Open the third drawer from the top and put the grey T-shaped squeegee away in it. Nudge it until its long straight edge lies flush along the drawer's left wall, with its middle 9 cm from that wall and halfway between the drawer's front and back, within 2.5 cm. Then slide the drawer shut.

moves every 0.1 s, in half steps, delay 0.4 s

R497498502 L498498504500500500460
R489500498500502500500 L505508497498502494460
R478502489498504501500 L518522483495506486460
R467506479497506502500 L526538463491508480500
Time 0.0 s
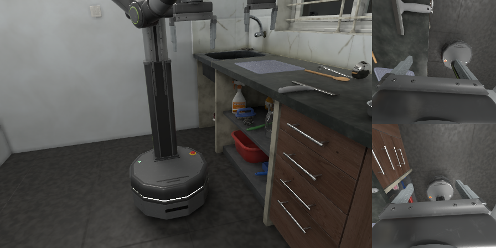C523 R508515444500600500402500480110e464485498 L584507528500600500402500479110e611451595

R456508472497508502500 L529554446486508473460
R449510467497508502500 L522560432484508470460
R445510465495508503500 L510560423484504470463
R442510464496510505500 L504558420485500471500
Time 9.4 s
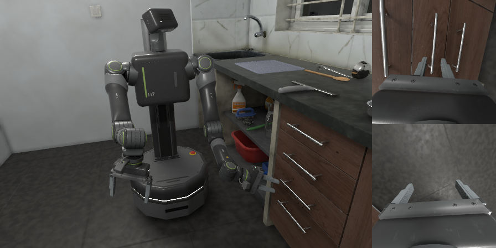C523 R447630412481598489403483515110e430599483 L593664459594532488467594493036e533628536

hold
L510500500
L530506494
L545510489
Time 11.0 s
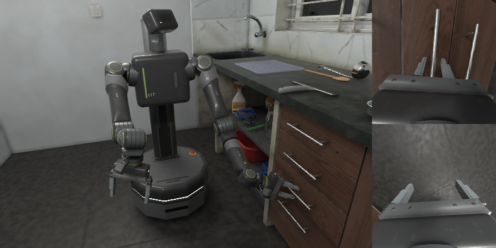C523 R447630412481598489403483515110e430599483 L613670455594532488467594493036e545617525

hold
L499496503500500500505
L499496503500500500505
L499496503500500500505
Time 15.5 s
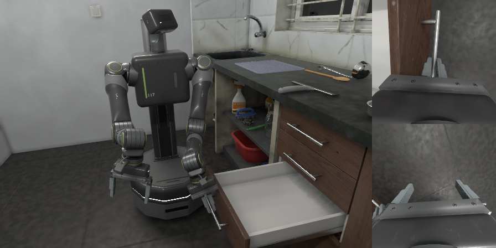C523 R447630412481598489403483515110e430599483 L520671436532591475406527480012e510617522

hold
hold
L501498502500500500515
L501498502500500500514
hold
hold
L501498502
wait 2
L498484501499500506500
L492464503497500517500
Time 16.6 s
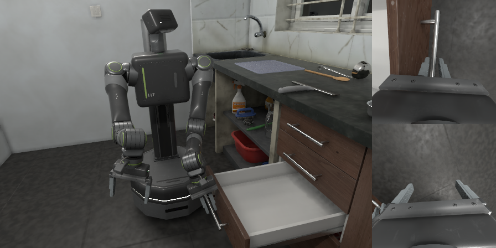C523 R447630412481598489403483515110e430599483 L520671436532591475406527481026e510617522

L492436503495500525500
L501412504495500528500
L513404513495502528500
L530410523494508526500
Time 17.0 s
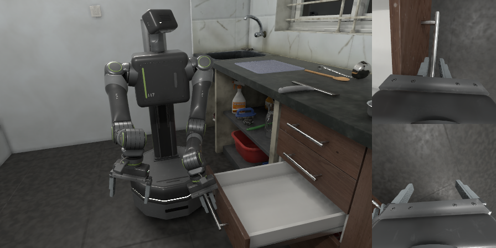C523 R447630412481598489403483515110e430599483 L519667436526593474404522480026e510618523

L549434537494516516500
L570466554495524503539
L582488563497530495500
L584494566496530493500
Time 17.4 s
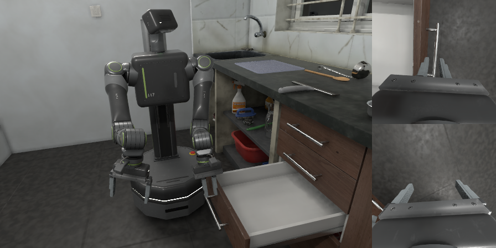C523 R447630412481598489403483515110e430599483 L522647438506595469402500482026e518620524

L583494565496530493500
L579494563496528493500
L566494552497524495500
L547494538498518497500
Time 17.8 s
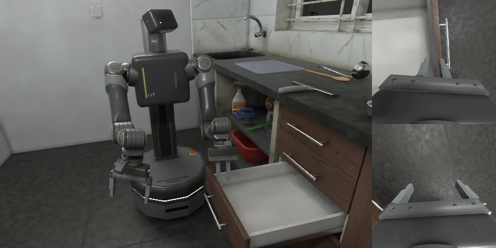C523 R447630412481598489403483515110e430599483 L538643451500593465400501503026e533627535

L526496521499510498500
L508498509
hold
hold
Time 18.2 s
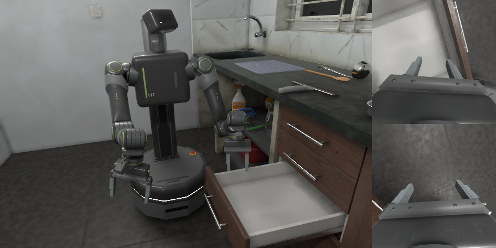C523 R447630412481598489403483515110e430599483 L552641463496592462402505521065e551628546

hold
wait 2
L500500500
hold
hold
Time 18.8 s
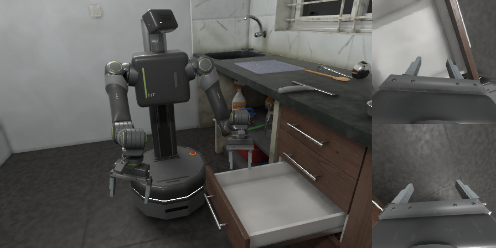C523 R447630412481598489403483515110e430599483 L554641464496592462403505523065e553628547

hold
R499496503 L498494501
R499490503e502488499 L498488501e498490497
R498482501e501478497 L500480500e498480497
R498472501e501470497 L498474501e498472497
R498464501e501462497 L498466501e498466497
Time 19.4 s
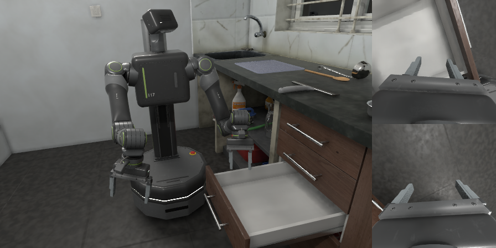C523 R447630412481598489403483515110e430599483 L554641463496592462403505523065e553628547

R498456501e501456497 L498456501e499460496
R499452503e501454497 L498450501e501456494
R499448503e502452496 L501448502e503456493
R498452501e502454496 L501454502e501458494
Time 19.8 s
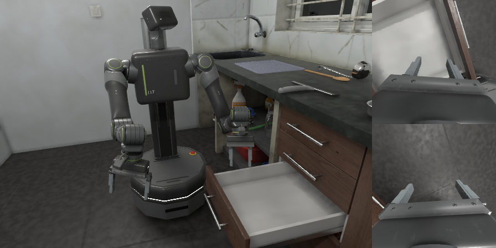C523 R447624412481598489403483515110e430593483 L554636463496593462403505523065e553622547

R498460501e501456497 L498460501e498460497
R498462501e502458499 L498460501e498460497
R499458503e501458497 L499458503e499460496
R499460503e501458497 L499460503e498460497
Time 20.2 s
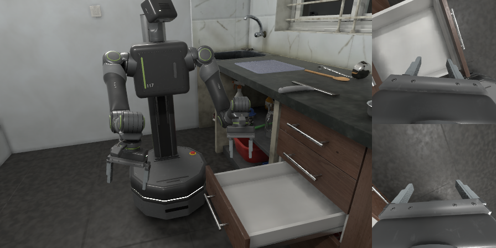C523 R447614412481598489403483515110e430584482 L554625463496592462403505523065e553613546

R499462503e502458499 L498462501e496460498
R498460501e502456499 L498460501e498458497
R498456501e501454497 L498456501e499458496
R498456501e501456497 L500456500e499458496
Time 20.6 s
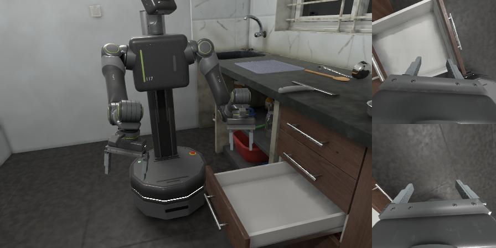C523 R447605412481598489403483515110e430575482 L554616463496593462403505523065e553604546

R499460503e501458497 L501460502e498460497
R499462503e502458499 L499462503e499460498
R499460503e501456497 L498458501e498460497
R498458501e501456497 L498458501e498458497
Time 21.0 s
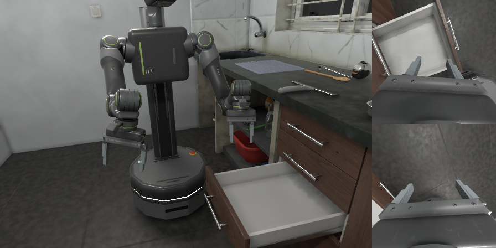C523 R447596412481598489403483515110e430566482 L554607463496592462403505523065e553595546

R498458501e501456497 L498458501e498458497
R497458502e501456497 L499458503e499458496
R498458504e501456497 L498456501e499458496
R499458503e501456497 L498458501e498458497
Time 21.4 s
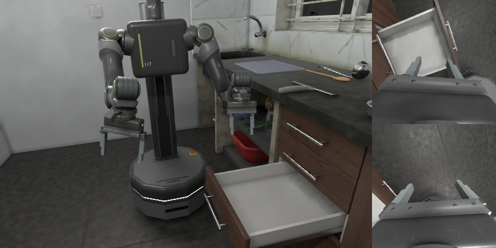C523 R447587412481598489403483515110e430557482 L554598463496592462403505523065e553586546

R499460503e501456497 L498460501e498460497
R498460501e501456497 L499460503e498460497
R498458501e501456497 L499458503e499458496
R498458501e501454497 L498458501e499458496
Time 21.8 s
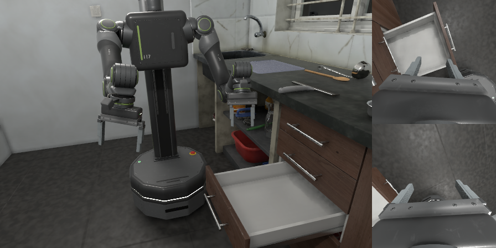C523 R447578412481598489403483515110e430548482 L554589463496592462403505523065e553577546

R499458503e501454497 L498458501e498458497
R499460503e501456497 L498460501e498458497
R499464503e502458499 L499466503e497460499
R497472502e500462500 L499472503e496464501
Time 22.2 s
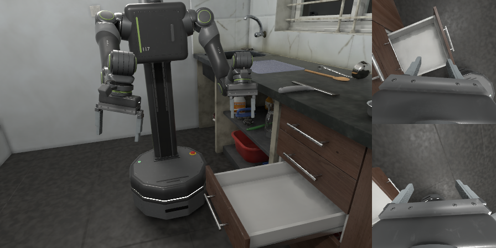C523 R447569412481598489403483515110e430539482 L554580463496593462403505523065e553568546

R497482502e502472499 L498480501e496474498
R499490503 L498488501
hold
hold
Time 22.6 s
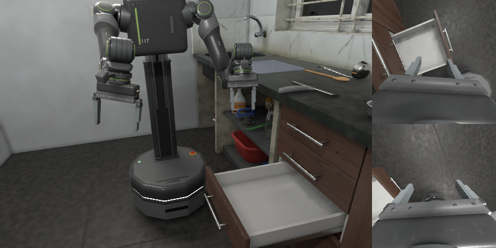C523 R447562412481598489403483515110e430531483 L554573463496593462403505523065e553560547

R498496501
hold
hold
L509494506502506499500
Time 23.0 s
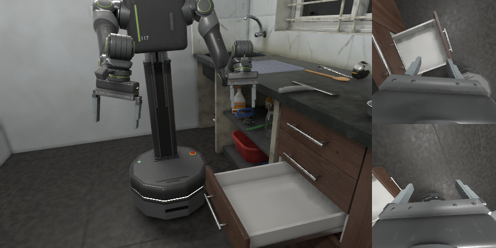C523 R447561412481598489403483515110e430530483 L554572463496593462403505523065e553559547

L526488514503514498500
L543482521505522497500
L555476528507528496500
L560472532509530496500
L562470535509532496500
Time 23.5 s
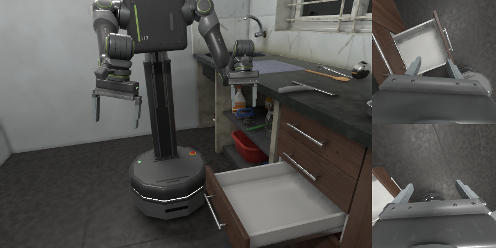C523 R447561412481598489403483515110e430530483 L556571464495593464404506528065e557557548

L561470536508532494500
L561470536508532494500
L564470537508532494500
L564470537508532494500
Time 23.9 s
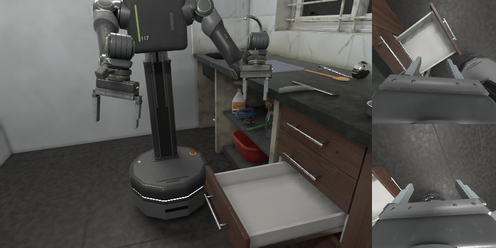C523 R447561412481598489403483515110e430530483 L570565471490595471413506549065e574549551

L565472535509532496500
L565474535508532494500
L568476536508532494500
L569480538507532496500
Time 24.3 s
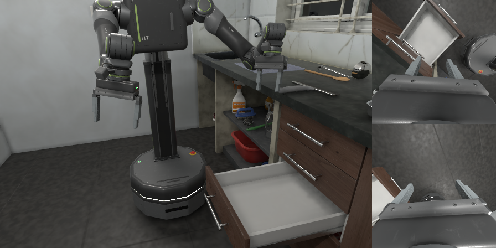C523 R447561412481598489403483515110e430530483 L584559479488597480428505570065e589538556

L571484537505532494500
L572492538505532494500
L569498538505532494500
L565504535503530493500
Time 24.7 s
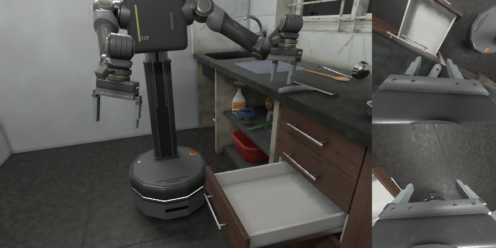C523 R447561412481598489403483515110e430530483 L600555487487599489448503586065e598527561

L554506529503524493500
L537504523504518495500
L520502515501510497500
hold
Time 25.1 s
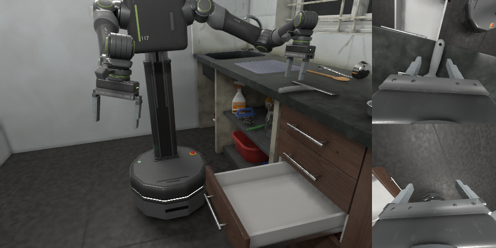C523 R447561412481598489403483515110e430530483 L615554495490599496471501596065e603520566

hold
L498496501502500499500
hold
L498502501
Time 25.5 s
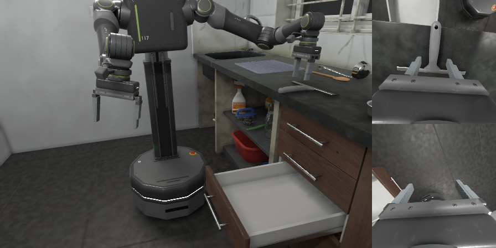C523 R447561412481598489403483515110e430530483 L621556498491600498479500598065e604518567

L498518501
L498534501500502500500
L500540500
L500538500
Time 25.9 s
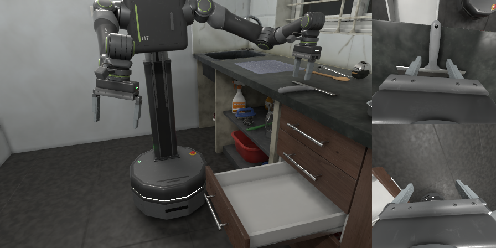C523 R447561412481598489403483515110e430530483 L621556498492600498479500598065e604519567

L498532501
L497524502
L497510502
hold
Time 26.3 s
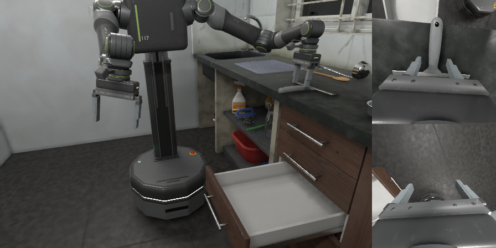C523 R447561412481598489403483515110e430530483 L622564497491600499480499598065e602523566

hold
hold
hold
hold
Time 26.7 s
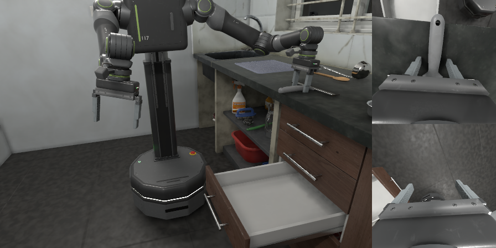C523 R447561412481598489403483515110e430530483 L622568497491600499480500598065e601525566

L497496502
hold
hold
L498498504500500500460
L498498504500500500460
L497498502499500498460
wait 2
L498496501500500500460
L498496501500500500465
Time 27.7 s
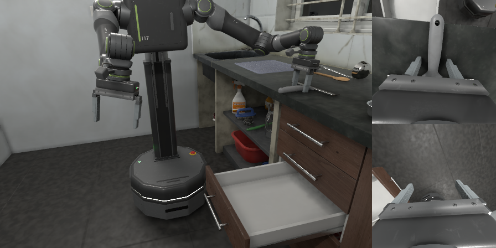C523 R447561412481598489403483515110e430530483 L622568498492600498480500598064e601525567

hold
hold
hold
hold
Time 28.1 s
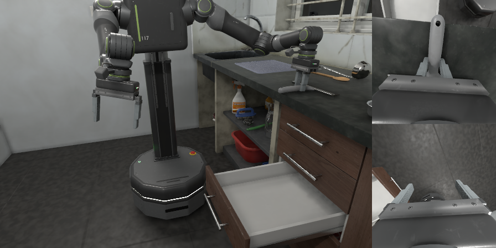C523 R447561412481598489403483515110e430530483 L622568498492600498480500598029e601525567

hold
L497470502
L493444497498496501500
L480444485498482501500
L464460471499470503500
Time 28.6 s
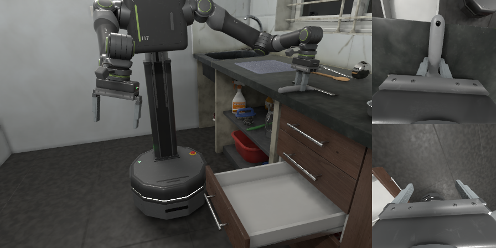C523 R447561412481598489403483515110e430530483 L622568498492600498480500598028e601525567

L458480463498466504500
L459496460497464502500
L460502459497464499500
L461498457496464498500
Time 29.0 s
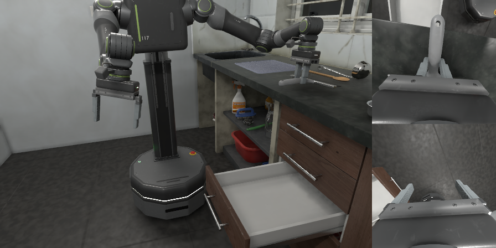C523 R447561412481598489403483515110e430530483 L618558494491600497468500595028e602522564

L460496455495464496500
L461496454495466496500
L461496454495466496500
L462494455492464496500
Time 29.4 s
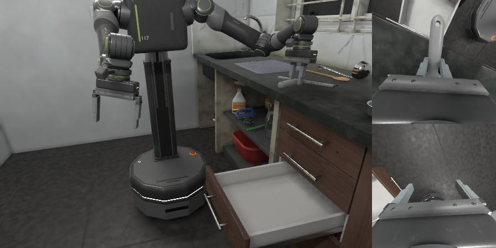C523 R447561412481598489403483515110e430530483 L609558484492599492443502582028e597527557

L464494457492464496500
L464492457493464497500
L462494458496464498500
L460496459494464499500
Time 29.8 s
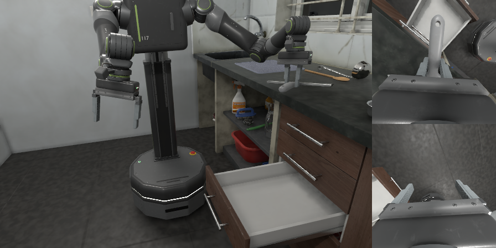C523 R447561412481598489403483515110e430530483 L601558473498599486423508563028e590532548

L458498463494464499500
L458498466496466501500
L455504470498466504500
L453508474502464506500
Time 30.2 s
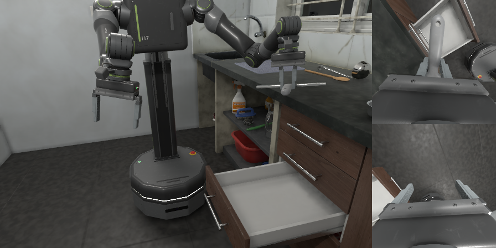C523 R447561412481598489403483515110e430530483 L593557463504598482408511538028e582535539

L451512478503464508500
L449516482503466508500
L448522487507468510500
L450524490510470510500
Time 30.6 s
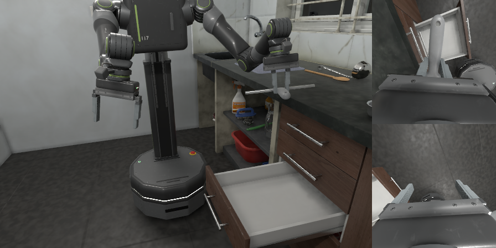C523 R447561412481598489403483515110e430530483 L584558456507598483401509512028e572538530

L461518495507478507500
L472510497503486505500
L486504500502492503500
hold
